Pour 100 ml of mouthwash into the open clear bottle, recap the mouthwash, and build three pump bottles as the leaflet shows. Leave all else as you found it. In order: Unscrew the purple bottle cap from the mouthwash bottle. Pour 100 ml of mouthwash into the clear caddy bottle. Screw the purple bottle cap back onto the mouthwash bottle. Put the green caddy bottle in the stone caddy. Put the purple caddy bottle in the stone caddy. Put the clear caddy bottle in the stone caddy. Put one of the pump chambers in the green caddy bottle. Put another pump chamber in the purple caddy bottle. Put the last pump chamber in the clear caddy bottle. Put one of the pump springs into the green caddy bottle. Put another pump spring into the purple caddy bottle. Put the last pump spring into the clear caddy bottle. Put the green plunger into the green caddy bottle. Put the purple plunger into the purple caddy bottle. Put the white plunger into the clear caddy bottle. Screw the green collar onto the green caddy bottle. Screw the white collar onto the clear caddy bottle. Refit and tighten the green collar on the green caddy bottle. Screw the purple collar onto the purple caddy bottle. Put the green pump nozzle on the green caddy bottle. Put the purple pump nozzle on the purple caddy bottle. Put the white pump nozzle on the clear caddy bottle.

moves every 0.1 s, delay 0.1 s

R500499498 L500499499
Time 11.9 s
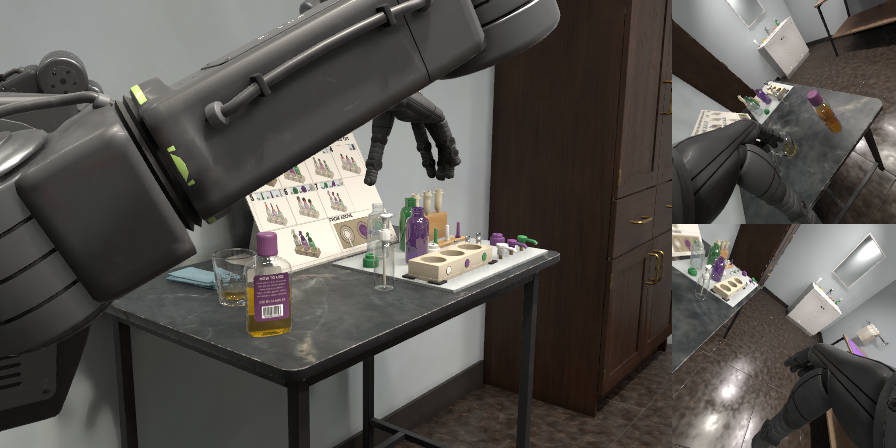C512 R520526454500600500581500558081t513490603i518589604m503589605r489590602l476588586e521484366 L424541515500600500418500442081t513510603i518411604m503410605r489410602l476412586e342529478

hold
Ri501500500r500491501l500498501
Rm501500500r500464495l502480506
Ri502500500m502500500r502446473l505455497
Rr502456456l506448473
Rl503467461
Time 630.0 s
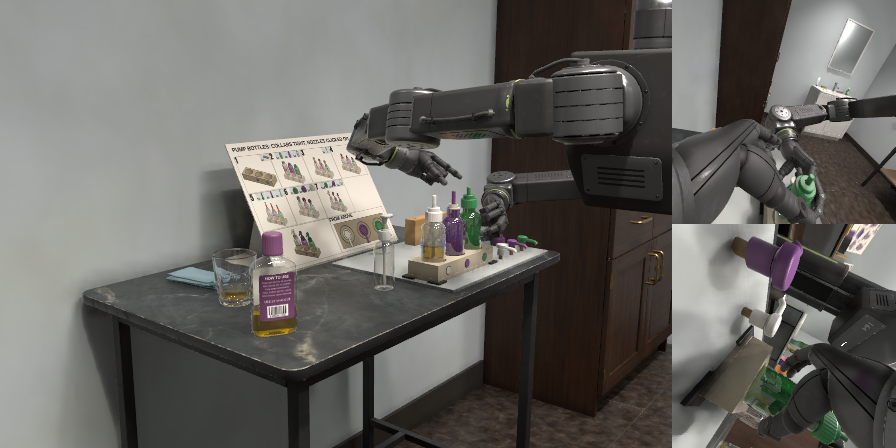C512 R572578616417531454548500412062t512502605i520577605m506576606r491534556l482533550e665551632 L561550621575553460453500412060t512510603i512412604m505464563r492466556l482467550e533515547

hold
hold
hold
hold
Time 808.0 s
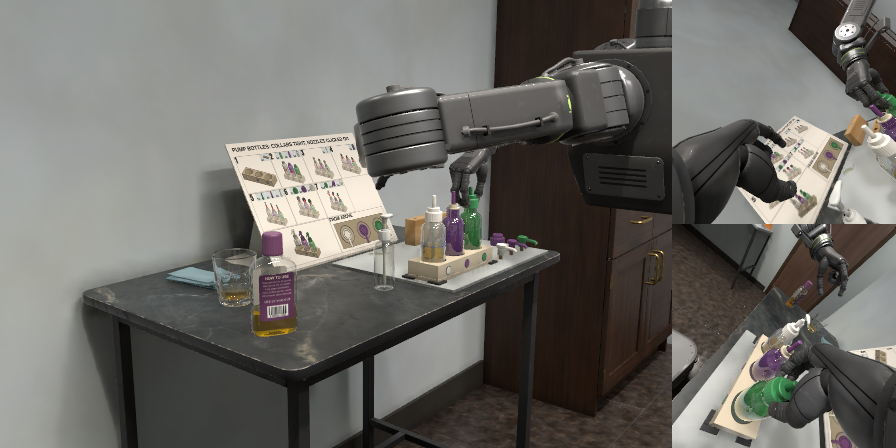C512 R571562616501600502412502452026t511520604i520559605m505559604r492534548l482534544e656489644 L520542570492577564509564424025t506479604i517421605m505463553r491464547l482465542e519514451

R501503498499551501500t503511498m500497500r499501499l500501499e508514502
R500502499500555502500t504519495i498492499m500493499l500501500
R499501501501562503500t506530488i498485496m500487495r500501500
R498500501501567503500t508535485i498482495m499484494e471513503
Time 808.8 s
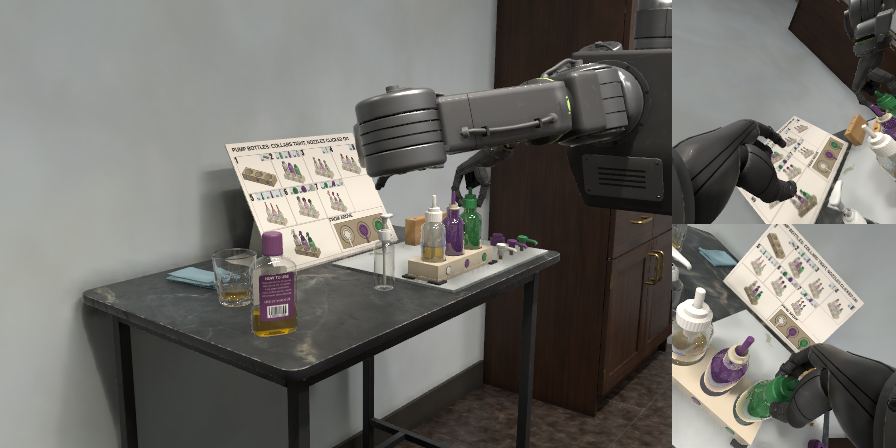C512 R571562615501600498434502575025t509522604i521559605m505559605r492536548l482535543e640489643 L520542570492577564509564424025t506479604i517421605m505463553r491464547l482465542e519514451

R501500501503534501500t508516496i498492498m500493498
Rt508511498i498494499m500495499
R502501501501506500500t507508498i498495499m500497499
hold
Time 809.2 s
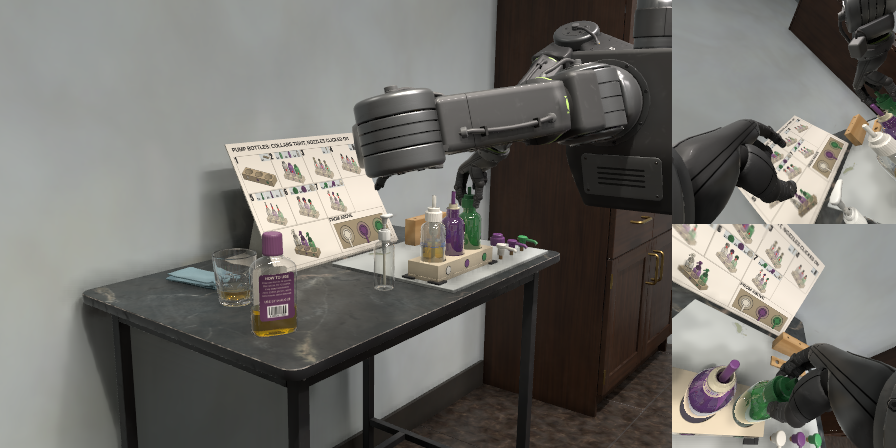C512 R571562615500600500458500591027t513520604i520560605m505559605r492536547l482535542e631482638 L520542570492577564509564424025t506479604i517421605m505463553r491464547l482465542e519513451

Rt505513497i499493499m500495499l500500501
Rt505523493i499488497m500491497r500500501
Rt506536484i498481494m500484494
Rt507541479i497477492m500481492
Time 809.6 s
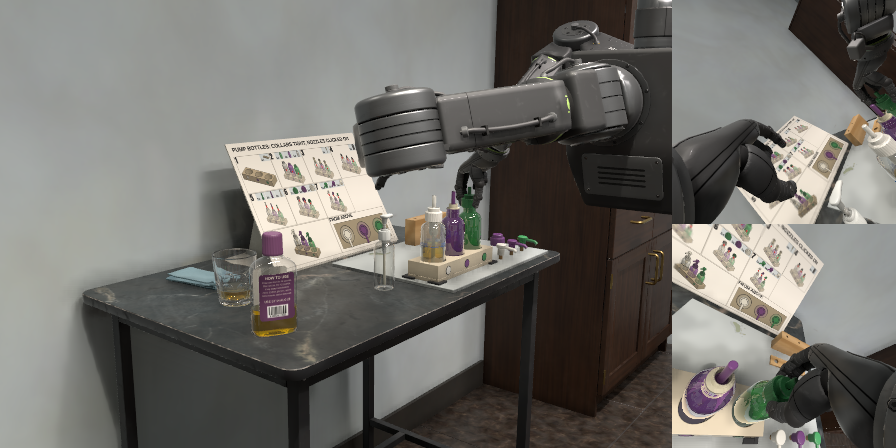C512 R571562615500600500459500591025t513522604i520560605m505559605r492536548l481535543e630482638 L520542570492577564509564424025t506479604i517421605m505463553r491464547l482465542e519513451

Rt506539480
Rt506535483i497479493m499483493r500500499
Rt505529488i498483495m499486495l500500499
Rt504521493i499487497m500490497
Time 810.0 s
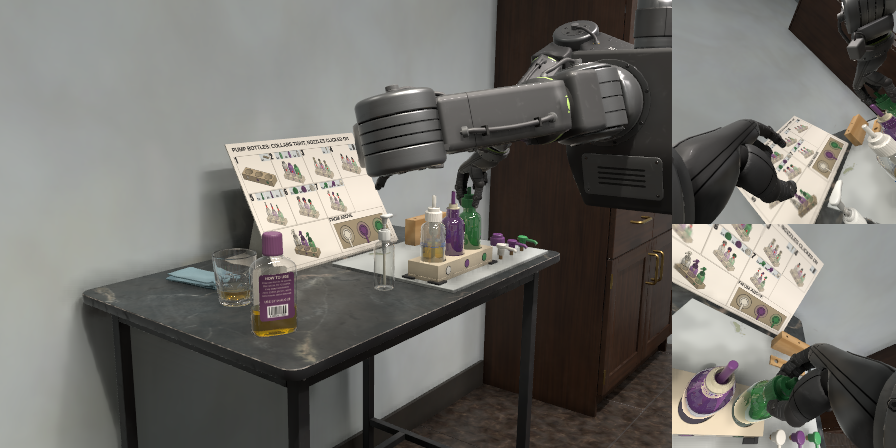C512 R571562615500600500459500591025t513522604i519560605m504559605r492536547l481535543e630482638 L520542570492577564509564424025t506479604i517421605m505463553r491464547l482465542e519513451

Rt504518494i499489497m501492497
Rt503513497i499491498m501494498
Rt502510498i498493499m501496499
Rt502508499i499494499m501497500
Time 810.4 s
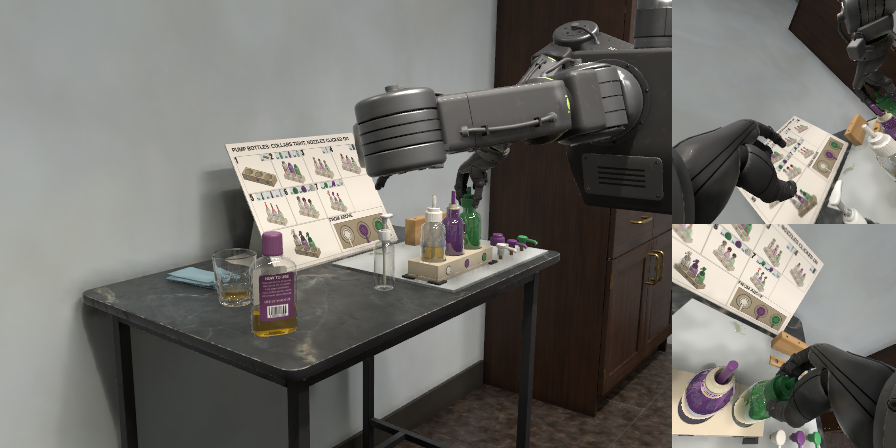C512 R571562615500600500459500591027t514520604i520560605m505559605r492536547l481535542e630482638 L520542570492577564509564424025t506479604i517421605m505463553r491464547l482465542e519513451

Rt502510498m500497499
Rt502517496i499491498m500494498l501500501
Rt503523493i498488497m500491497
Rt503525491i498487496m500490496
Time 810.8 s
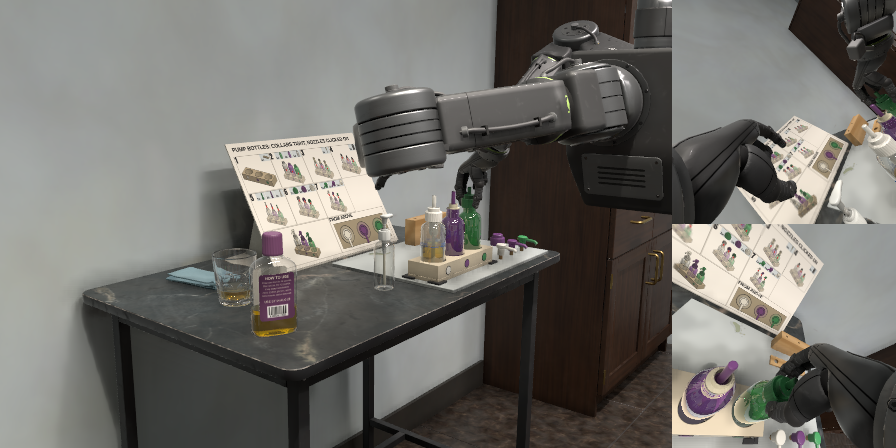C512 R571562615500600500459500591026t514521604i520560606m505559605r492536547l482535543e630482638 L520542570492577564509564424025t506479604i517421605m505463553r491464547l482465542e519513451

Rt503525491i498486496
Rt503524492i498487496
R501500500
hold
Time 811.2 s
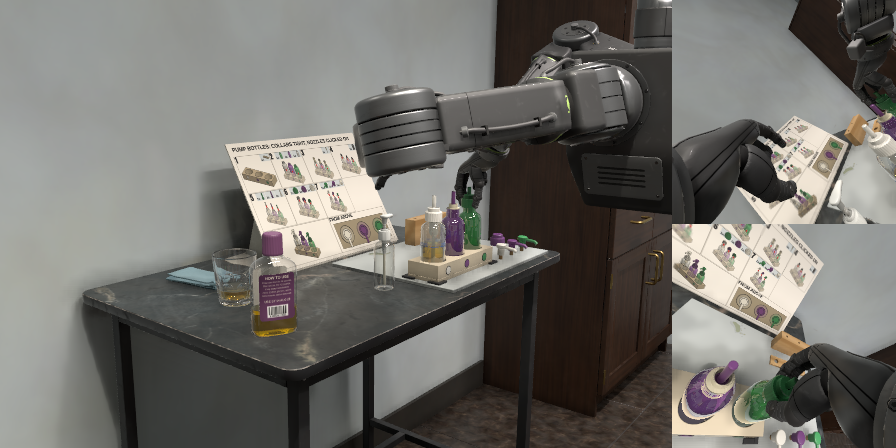C512 R571562615500600500459500591026t514521604i520560605m505559604r492536547l482535543e630482638 L520542570492577564509564424025t506479604i517421605m505463553r491464547l482465542e519513451

Rt502521493i498488497m500491497l500500499
Rt502520494i498489498m500492498
Rt502519495m500493498
Rt502518495i499490498
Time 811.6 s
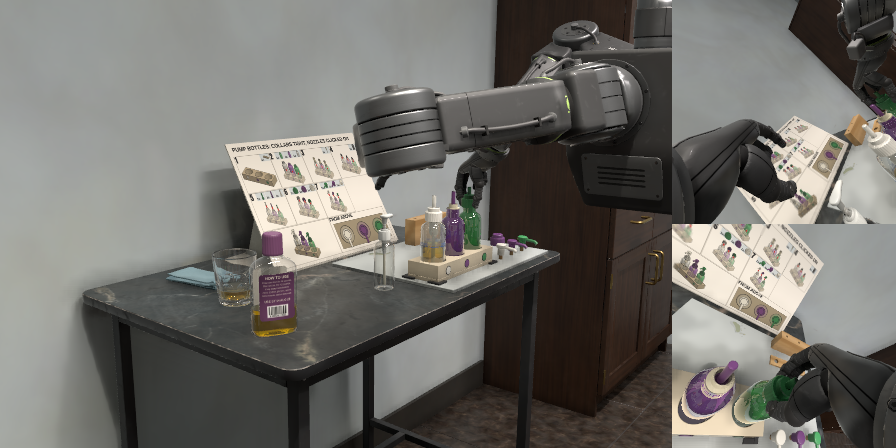C512 R571562615500600500459500591026t513521604i520560606m505559605r492536547l482535542e630482638 L520542570492577564509564424025t506479604i517421605m505463553r491464547l482465542e519513451

Rt502516496m500493498
Rt501514496i499492498m500494498
Rt501512497m500495499
hold
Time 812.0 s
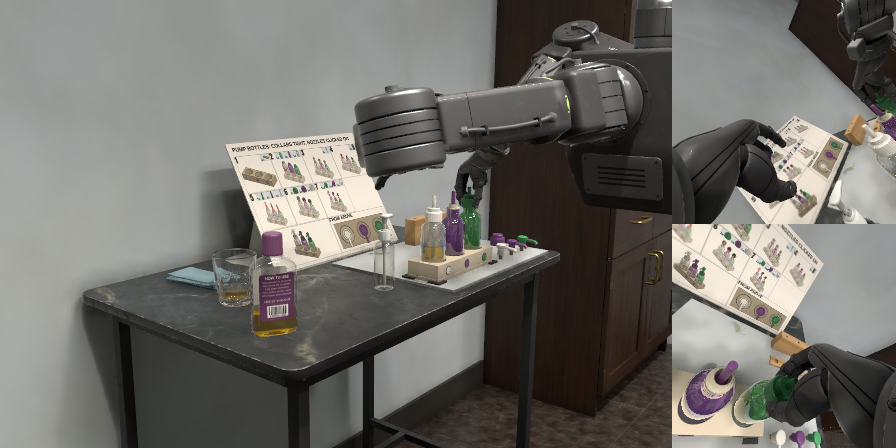C512 R571562615500600500459500591027t513520604i520560606m505559605r492536547l482535542e630482638 L520542570492577564509564424025t506479604i517421605m505463553r491464547l482465542e519513451

Rt502517495i498491498m500493498
Rt502523493i498488497m500491497
Rt502524492m500490496
Ri499487496
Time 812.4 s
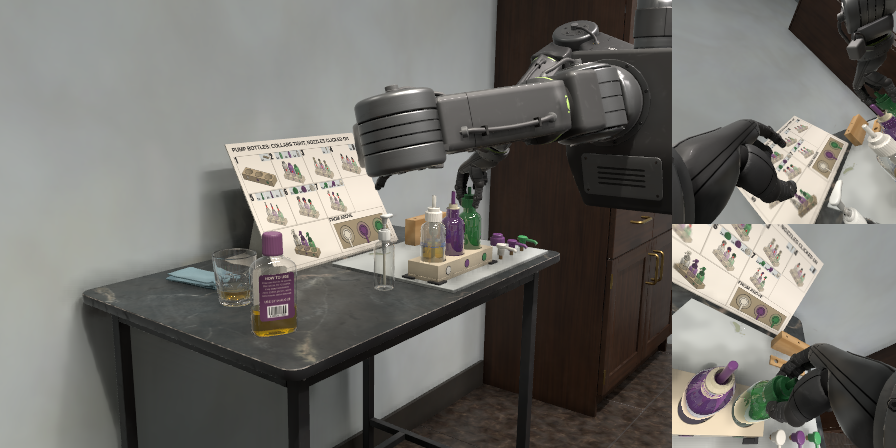C512 R571562615500600500459500591026t513521604i520560605m505559605r492536547l482535542e630482638 L520542570492577564509564424025t506479604i517421605m505463553r491464547l482465542e519513451

hold
hold
hold
Rt502522493i498488497m500491497
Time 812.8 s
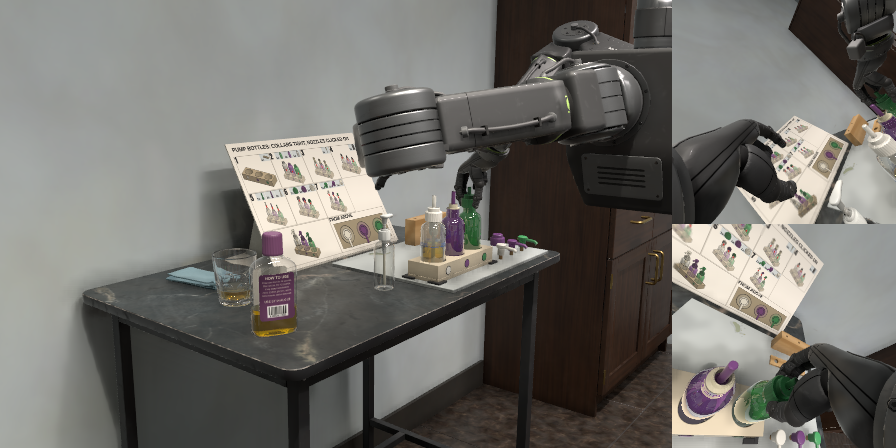C512 R571562615500600500459500591026t513521604i520559605m505559605r492536547l482535542e630482638 L520542570492577564509564424025t506479604i517421605m505463553r491464547l482465542e519513451

Rt502521493i498489497
Rt502520494m500492498
Rt502519495i498490498
hold
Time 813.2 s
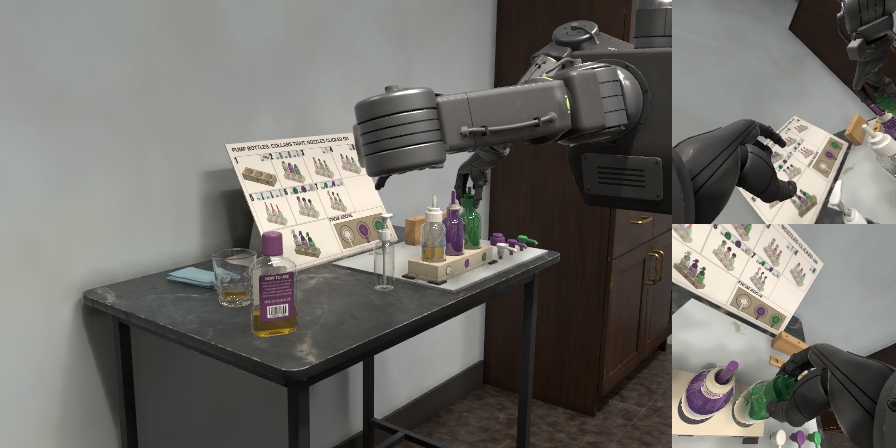C512 R571562615500600500459500591026t513521604i520560605m505559605r492536547l482535542e630482638 L520542570492577564509564424025t506479604i517421605m505463553r491464547l482465542e519513451

Rt502518495m500493498
Rt502517495i498490498
Rt501515496i499491498m500494498
hold
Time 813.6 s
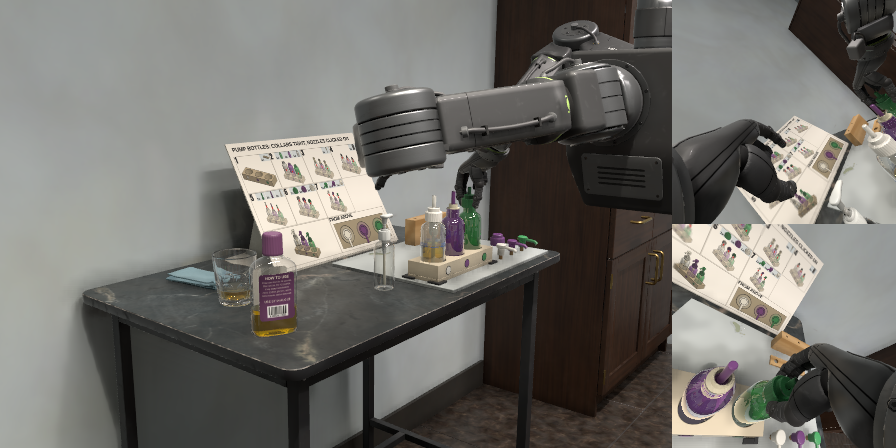C512 R571562615500600500459500591026t513521604i520560606m505559605r492536547l482535542e630482638 L520542570492577564509564424025t506479604i517421605m505463553r491464547l482465542e519513451

Rt501516496
Rm500493498
hold
hold
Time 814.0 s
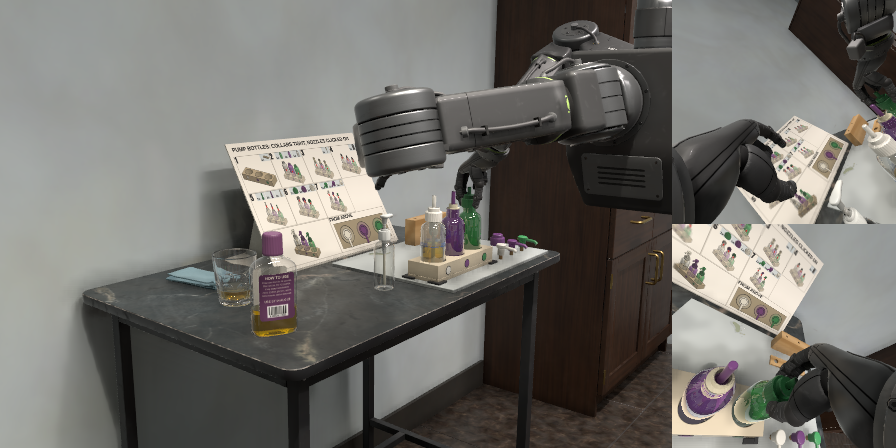C512 R571562615500600500459500591026t513521604i520560605m505559605r492536547l482535542e630482638 L520542570492577564509564424025t506479604i517421605m505463553r491464547l482465542e519513451

hold
hold
hold
hold
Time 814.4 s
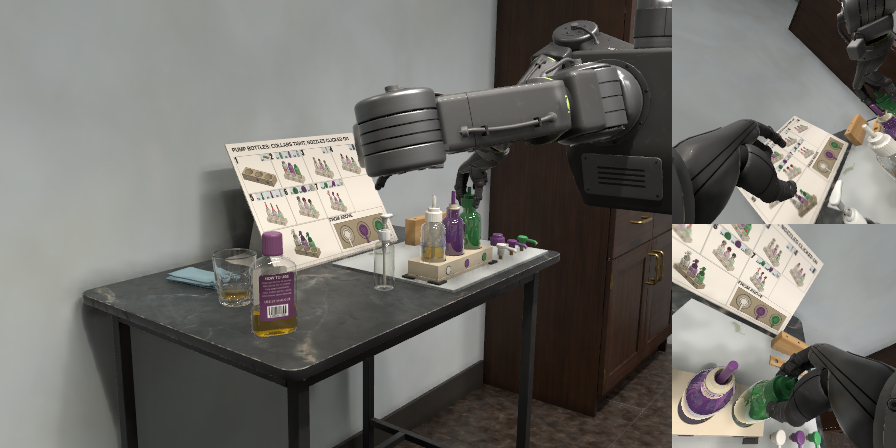C512 R571562615500600500459500591026t513521604i520560605m505559605r492536547l482535542e630482638 L520542570492577564509564424025t506479604i517421605m505463553r491464547l482465542e519513451

hold
hold
hold
hold
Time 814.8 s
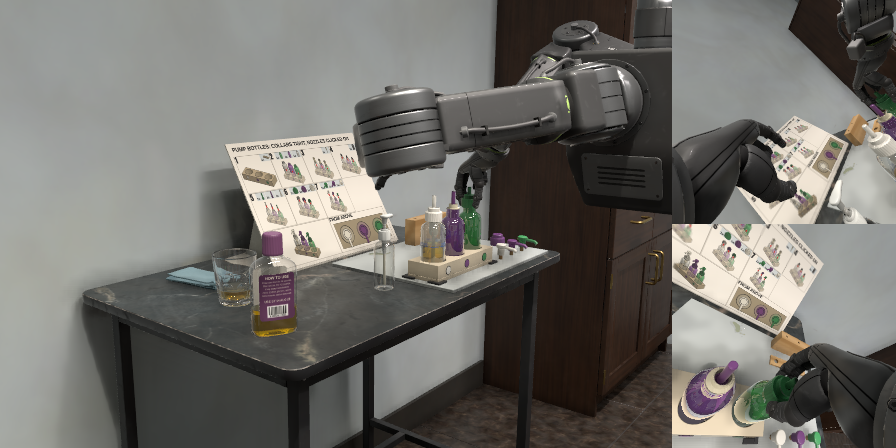C512 R571562615500600500459500591026t513521604i520560605m505559605r492536547l482535542e630482638 L520542570492577564509564424025t506479604i517421605m505463553r491464547l482465542e519513451

hold
hold
hold
hold
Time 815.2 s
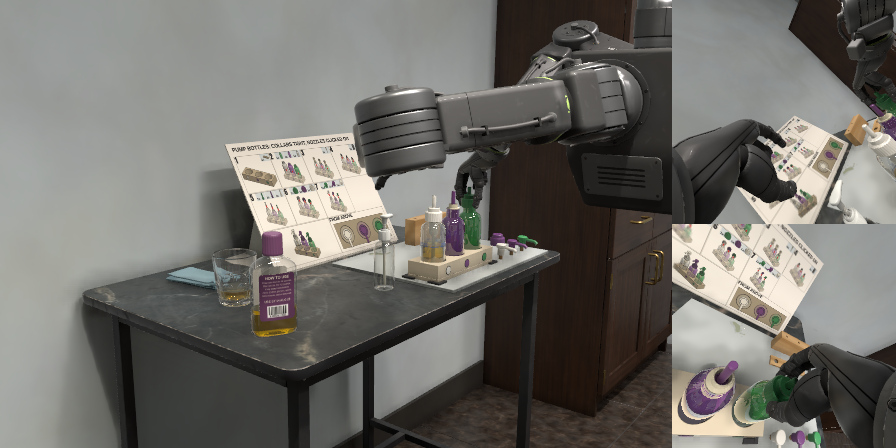C512 R571562615500600500459500591026t513521604i520560605m505559605r492536547l482535542e630482638 L520542570492577564509564424025t506479604i517421605m505463553r491464547l482465542e519513451

hold
hold
hold
hold
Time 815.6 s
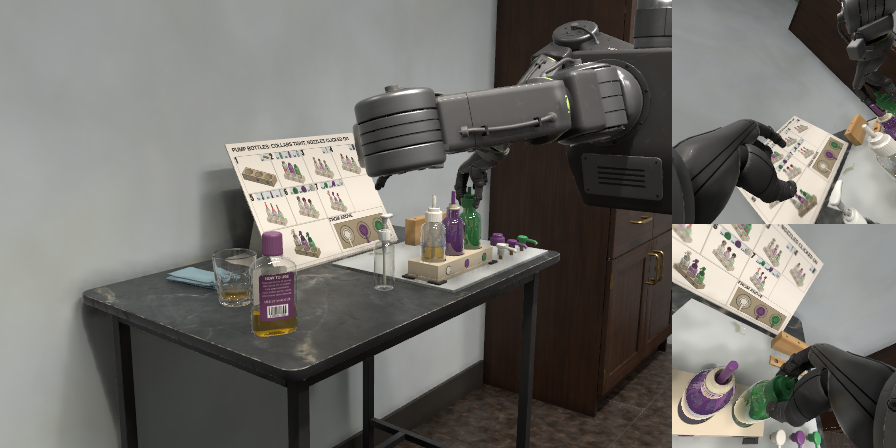C512 R571562615500600500459500591026t513521604i520560605m505559605r492536547l482535542e630482638 L520542570492577564509564424025t506479604i517421605m505463553r491464547l482465542e519513451

hold
hold
hold
hold
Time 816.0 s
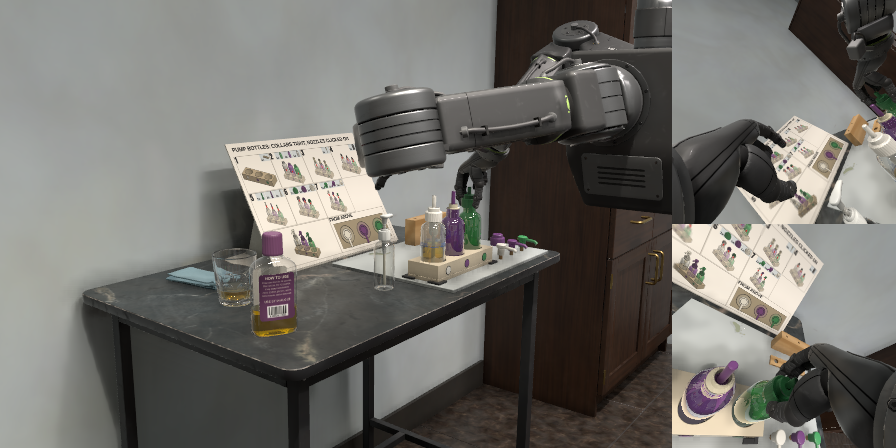C512 R571562615500600500459500591026t513521604i520560605m505559605r492536547l482535542e630482638 L520542570492577564509564424025t506479604i517421605m505463553r491464547l482465542e519513451

hold
hold
hold
hold
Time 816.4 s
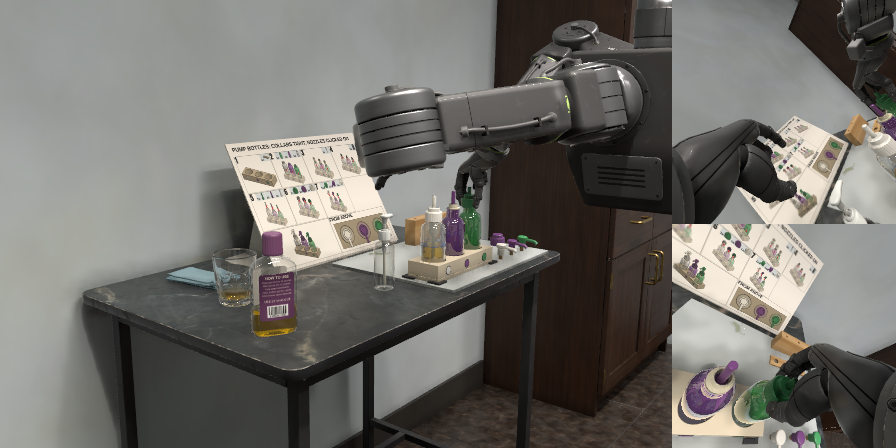C512 R571562615500600500459500591026t513521604i520560605m505559605r492536547l482535542e630482638 L520542570492577564509564424025t506479604i517421605m505463553r491464547l482465542e519513451

hold
hold
hold
hold
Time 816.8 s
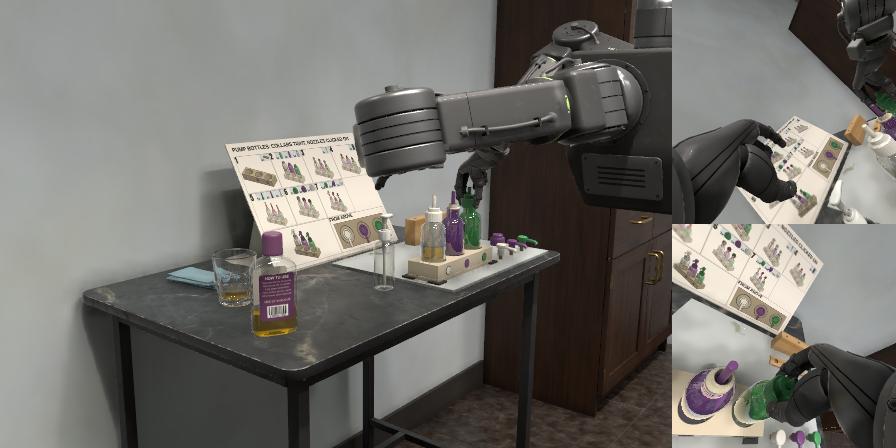C512 R571562615500600500459500591026t513521604i520560605m505559605r492536547l482535542e630482638 L520542570492577564509564424025t506479604i517421605m505463553r491464547l482465542e519513451

hold
hold
hold
hold
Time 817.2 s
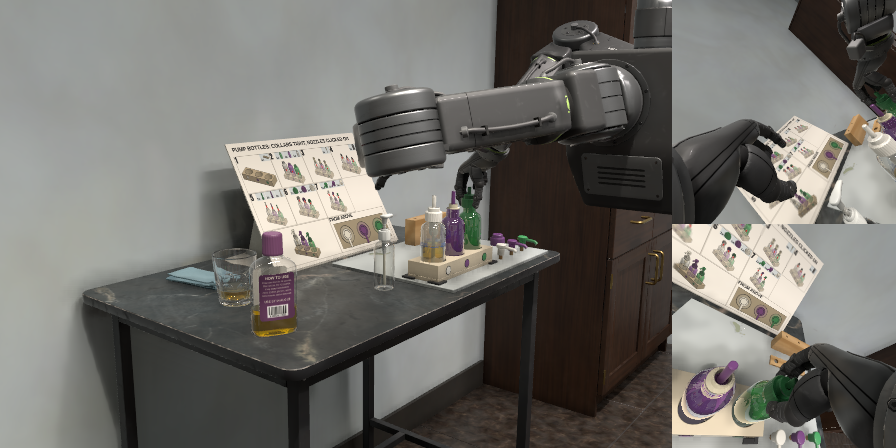C512 R571562615500600500459500591026t513521604i520560605m505559605r492536547l482535542e630482638 L520542570492577564509564424025t506479604i517421605m505463553r491464547l482465542e519513451

hold
hold
hold
hold
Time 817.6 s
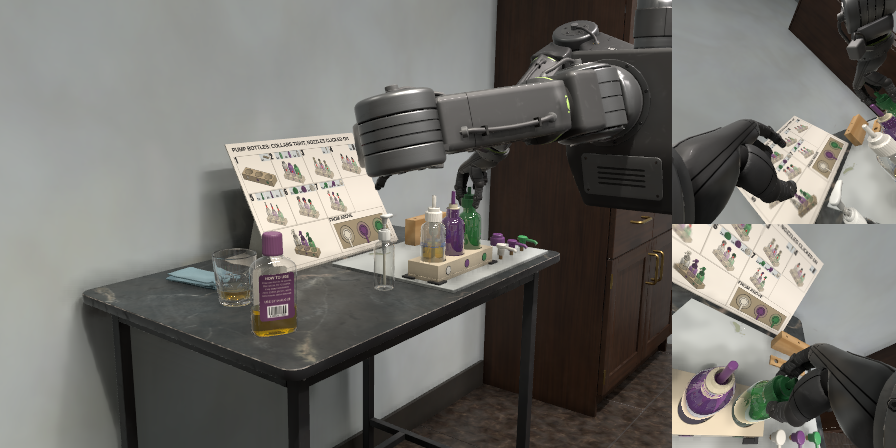C512 R571562615500600500459500591026t513521604i520560605m505559605r492536547l482535542e630482638 L520542570492577564509564424025t506479604i517421605m505463553r491464547l482465542e519513451

hold
hold
hold
hold
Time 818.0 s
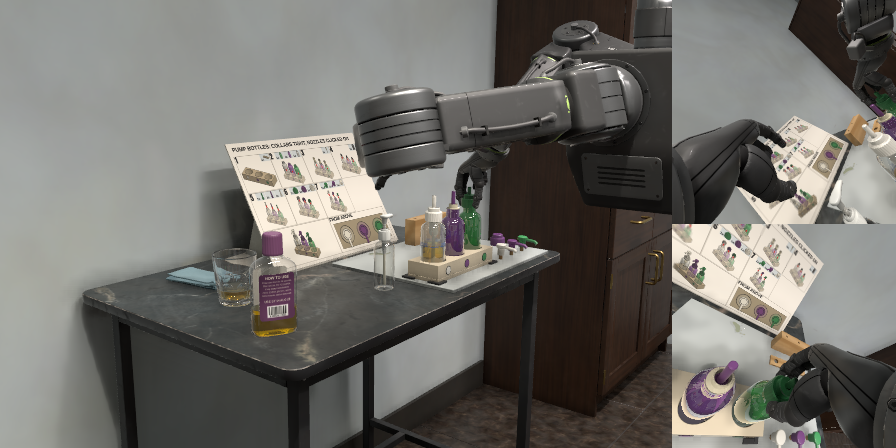C512 R571562615500600500459500591026t513521604i520560605m505559605r492536547l482535542e630482638 L520542570492577564509564424025t506479604i517421605m505463553r491464547l482465542e519513451

hold
hold
hold
hold
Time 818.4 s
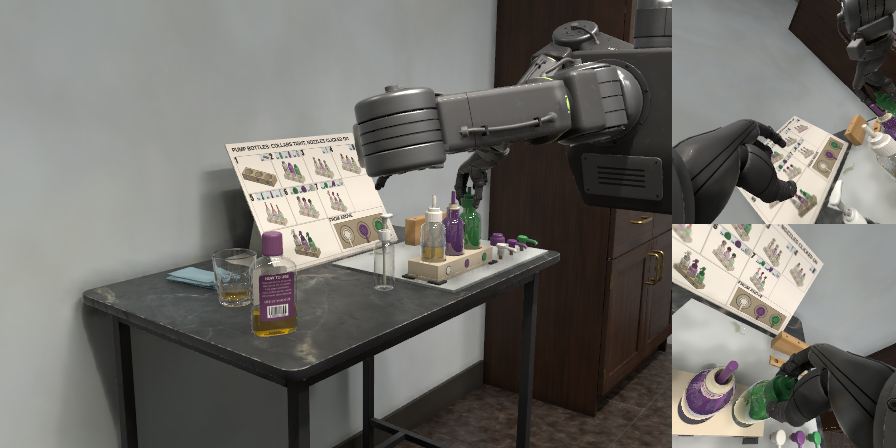C512 R571562615500600500459500591026t513521604i520560605m505559605r492536547l482535542e630482638 L520542570492577564509564424025t506479604i517421605m505463553r491464547l482465542e519513451

hold
hold
hold
hold
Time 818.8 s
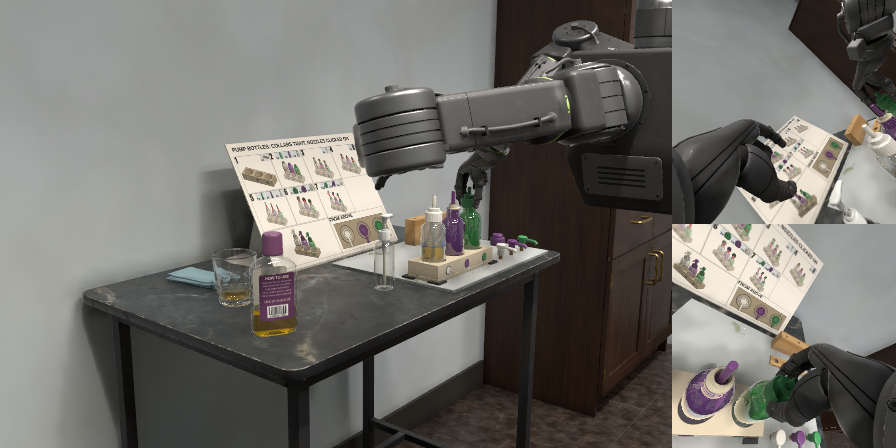C512 R571562615500600500459500591026t513521604i520560605m505559605r492536547l482535542e630482638 L520542570492577564509564424025t506479604i517421605m505463553r491464547l482465542e519513451

R500497500t502512497i498493498m500495498e499493497
R500495500500499500500t501504499i499498499m500498499e499489495
R500494499500494500500t500499500i500501500m500501500e502485494
R501495499500486500500t499499500e510488498
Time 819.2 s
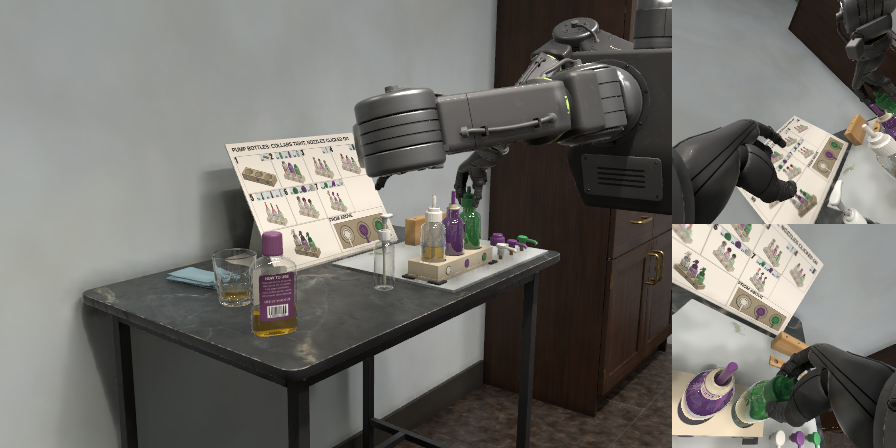C512 R570561615500600500458500591028t514519604i520561605m505560605r492536547l482535542e630480637 L520542570492577564509564424025t506479604i517421605m505463553r491464547l482465542e519514451

R501497499500469500500t499498500i500502500m500502500e527498507
R501499499500453500500t500498500i500502500m500503500e549518519
R501500500500441500500t500494500i500506500m500506500r500499501l500500501e564537524
R502500501500435501500t500493500m500506500r500498503l500499503e568541520
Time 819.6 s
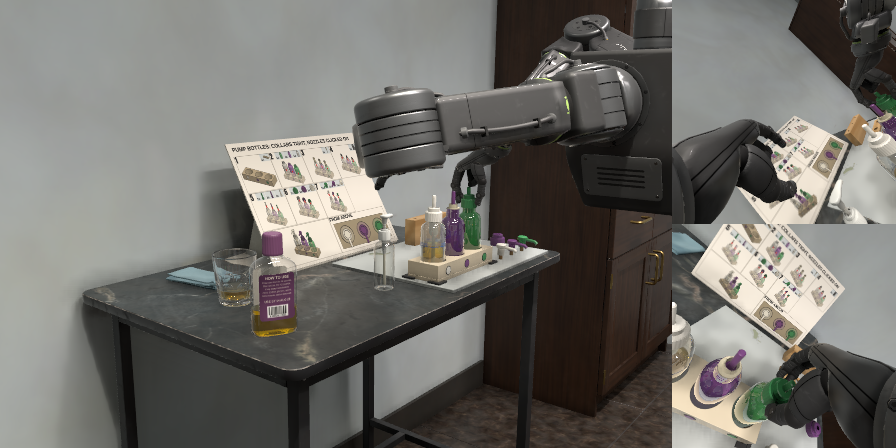C512 R570561615502600499424502565035t513516605i520564605m505563605r492536547l482535542e642483641 L520542570492577564509564424025t506479604i517421605m505463553r491464547l482465542e519514451

R503500501500433501500t500495500m500504500r500499505l501498505e561535513
R502499501500433502500i500501500l500499504e546522506
R501499500500436502500r500500502l500500502
R499497501499440503500r500500502l500500501e514513502
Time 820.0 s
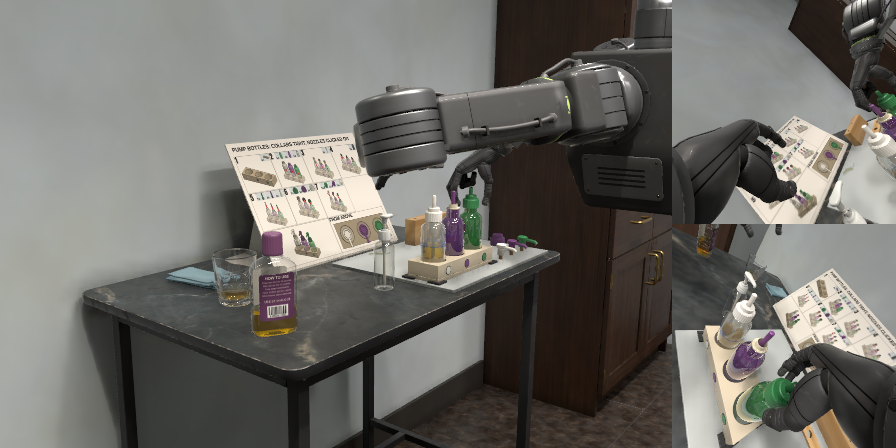C512 R571561615503600501400503496043t513512605i520567605m505567605r492534552l482533547e657491645 L520542570492577564509564424025t506479604i517421605m505463553r491464547l482465542e519514451

R498497501499441503500l500500501e503524504
R499498501498439502500r500500502
R500498500498436501500r500500502l500500501
R500498498497433501500l501500501
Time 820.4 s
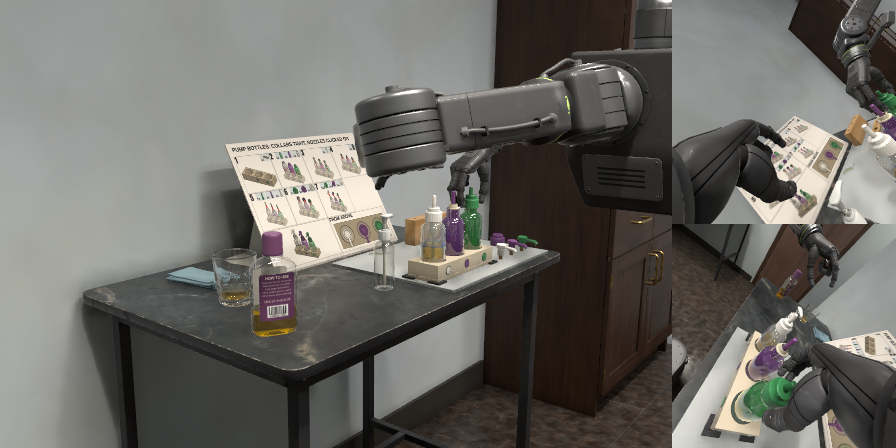C512 R571561616502600502424503436043t513511605i520567605m505567605r492534554l481533548e656498646 L520542570492577564509564424025t506479604i517421605m505463553r491464547l482465542e519514451

R500498497497432501500r500500502l501500502e459519501
R501498497497432501500e449508497
R501499497498432500500e445496493
R501499497499433500500e438477486
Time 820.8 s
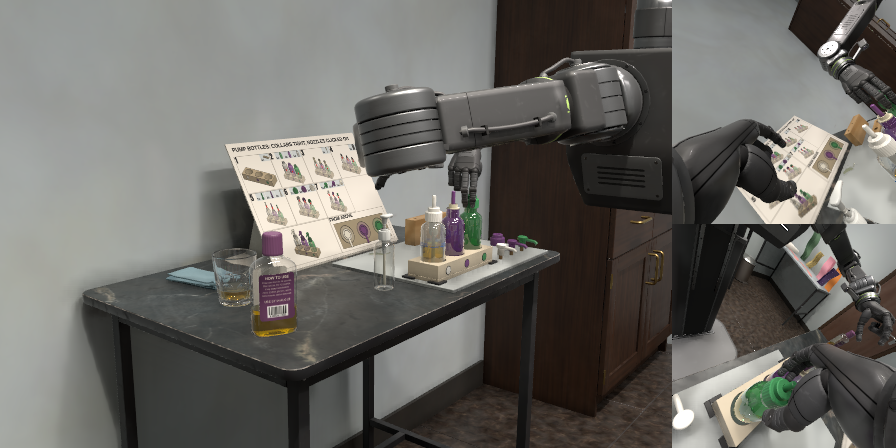C512 R571561615500600501488501401043t513511605i520567605m505567605r492534556l482533550e642502645 L520542570492577564509564424025t506479604i517421605m505463553r491464547l482465542e519514451

R501498498499446499500e444468483
R501498500500466499500
hold
hold
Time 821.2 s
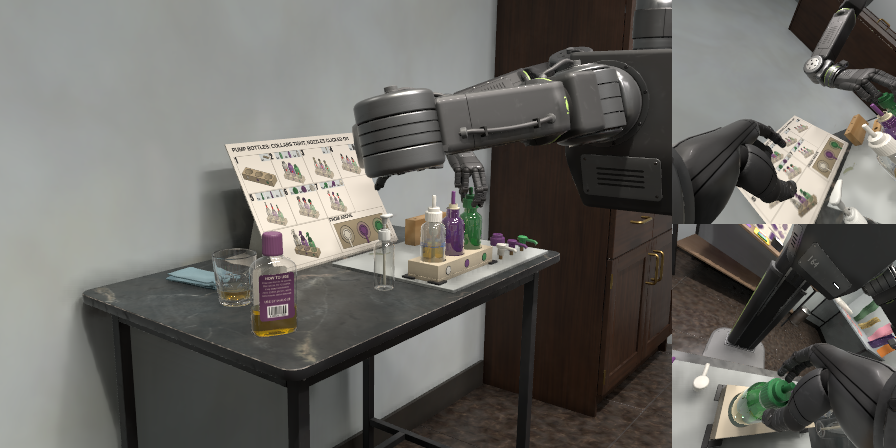C512 R570561615500600500534500406043t513511605i520567605m505567605r492534556l482533550e630494641 L520542570492577564509564424025t506479604i517421605m505463553r491464547l482465542e519514451

hold
hold
hold
hold
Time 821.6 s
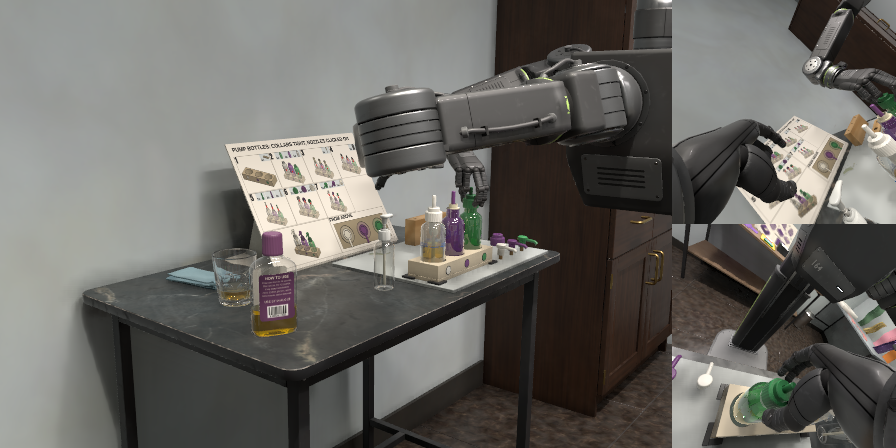C512 R571561615500600500536500407043t513511605i520567605m505567605r492534556l482533550e629494641 L520542570492577564509564424025t506479604i517421605m505463553r491464547l482465542e519514451

hold
hold
hold
hold
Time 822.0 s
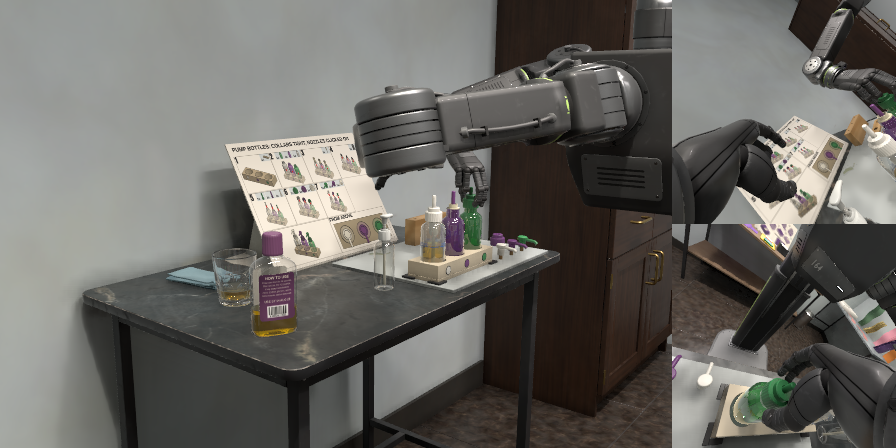C512 R571561615500600500536500407043t513511605i520567605m505567605r492534556l482533550e629494641 L520542570492577564509564424025t506479604i517421605m505463553r491464547l482465542e519514451

hold
hold
hold
hold
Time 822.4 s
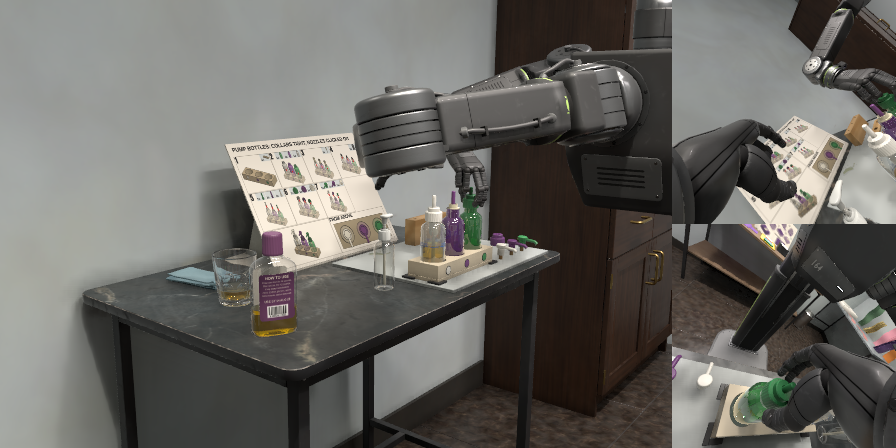C512 R571561615500600500536500407043t513511605i520567605m505567605r492534556l482533550e629494641 L520542570492577564509564424025t506479604i517421605m505463553r491464547l482465542e519514451

hold
hold
hold
hold
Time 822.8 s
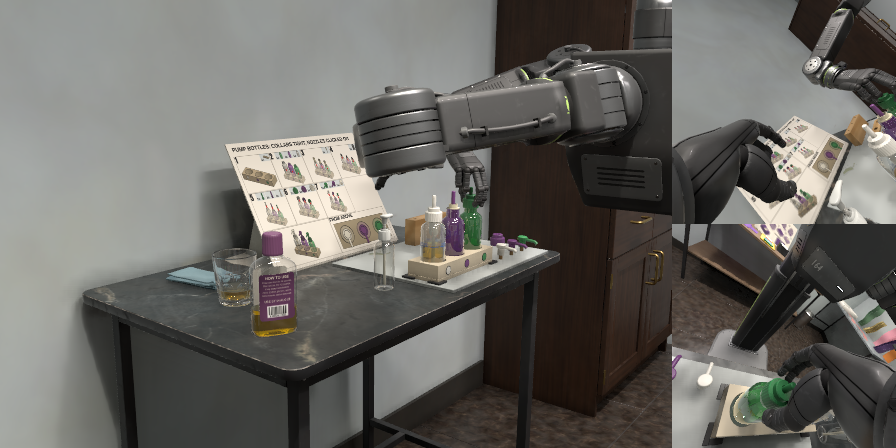C512 R571561615500600500536500407043t513511605i520567605m505567605r492534556l482533550e629494641 L520542570492577564509564424025t506479604i517421605m505463553r491464547l482465542e519514451

Rt500504500i500496500m500497500
R502499500t500509500i500491500m500491500
Rt500506500i500497500m500497500
Rt501524494i499489498m500489497r500500498l500500498
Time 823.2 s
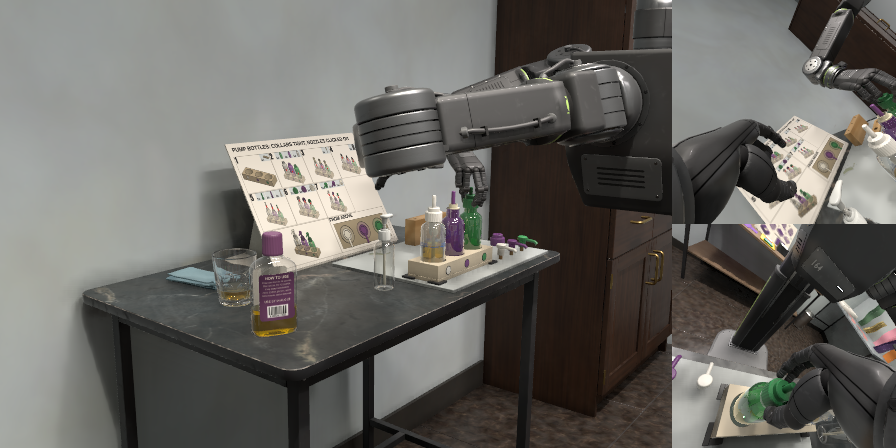C512 R571561615500600500535500407031t513517605i520561606m505561605r492534556l482533550e629494641 L520542570492577564509564424025t506479604i517421605m505463553r491464547l482465542e519514451

R501500500t500502500i500496500m500497500r500499500l500499500
R501502500t500510498i499493499m500494499r500500499
R501504499t503529488i498482495m499484494r500500498l500500499
R501506499500501500500t507547472i497475490m499477489
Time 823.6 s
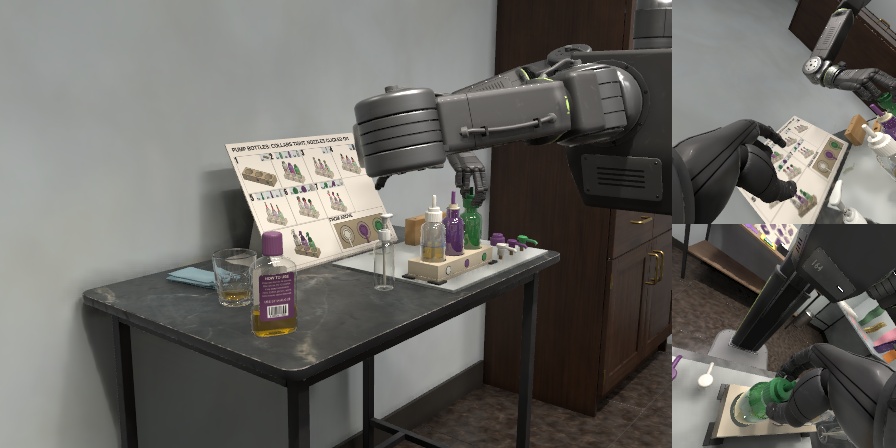C512 R571561615500600500535500407026t513520604i520559605m505559605r492534554l482532549e629494641 L520542570492577564509564424025t506479604i517421605m505463553r491464547l482465542e519514451

R501505499500511500500t507546471m499477489r500500498l501500498e506501502
R501505500500524500500t506545473i496474490m499477490r500500498l501501498e517500505
R502505500500542500500t505541477i495477491m499479491r500500498e532498508
R502505501500557500500t506534484i495481494m501482494r500500498l500500498e547505511
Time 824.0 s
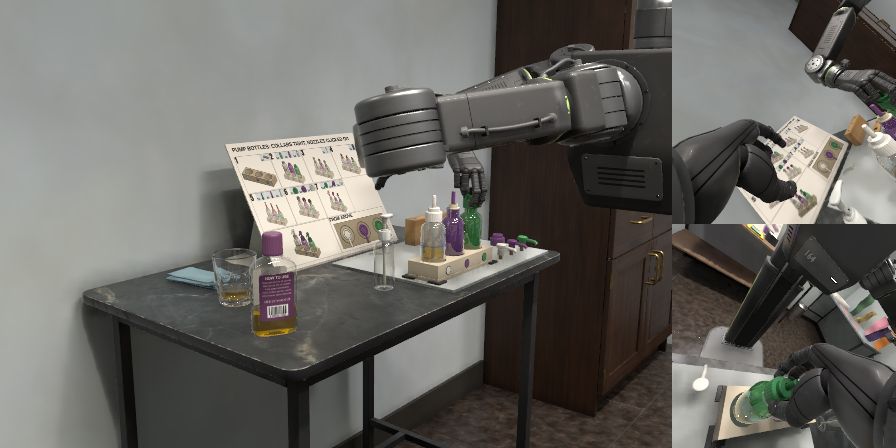C512 R571561615500600501515501401023t510522604i523557605m503559604r492534552l483534547e633493642 L520542570492577564509564424025t506479604i517421605m505463553r491464547l482465542e519513451

R501505500500568501500t507527490i495486496m502487496r500500498l500500498e557509511
R501505500500572501500t509519495i495491498m499490498r500500498e556502507
R500505501500572501500t514513497i496495499m498493498r500500498l500500498e548493502
R499505501499571502500t513509499i497498500m499495499r500500498e535480497
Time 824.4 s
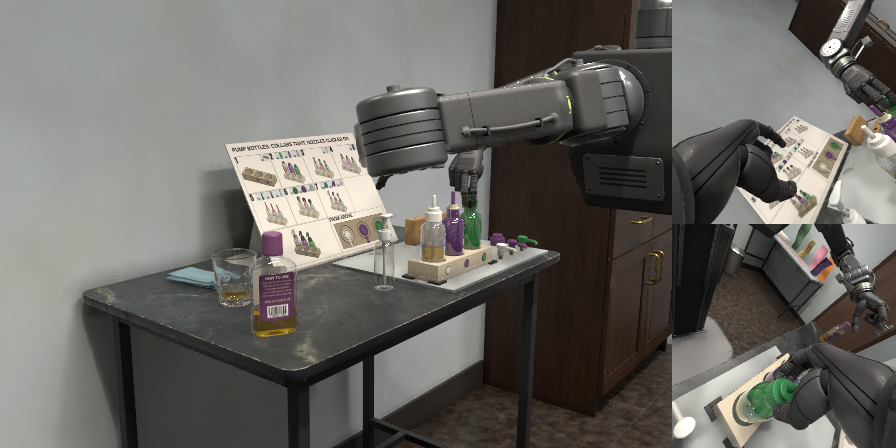C512 R571562615501600502443503418025t507520604i521557605m505559605r492534549l482533545e650493645 L520542570492577564509564424025t506479604i517421605m505463553r491464547l482465542e519514451

R500504500499564502500t509507499i498498500m500497500r500501498l500501499e520470493
R501502499498556503500t501506499i499496499r499501499e511473493
R502501498498550503500t500514497i499492498m500494499r499501500
R501501498499552502500t502525492i498485496m500488496l500500501
